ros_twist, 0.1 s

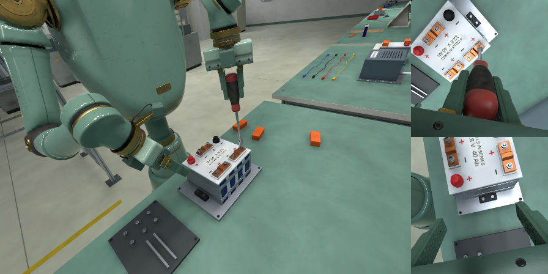R 346 -170 200, 1 50 -86, 100 -1 0, 94. L 402 43 311, 8 0 -100, 83 55 7, 29. Base. Camera 680 -335 504, -61 55 -57, 73 66 -15

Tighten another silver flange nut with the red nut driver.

right_twist: {linear: {x: 0.000, y: 0.000, z: 0.000}, angular: {x: 0.00, y: 0.00, z: 0.00}}
right_gripper: {position: 0.094}
left_twist: {linear: {x: 0.005, y: 0.013, z: 0.000}, angular: {x: -0.20, y: 0.01, z: 2.00}}
left_gripper: {position: 0.020}
cmd_vel: {linear: {x: 0.000, y: 0.000}, angular: {z: 0.00}}
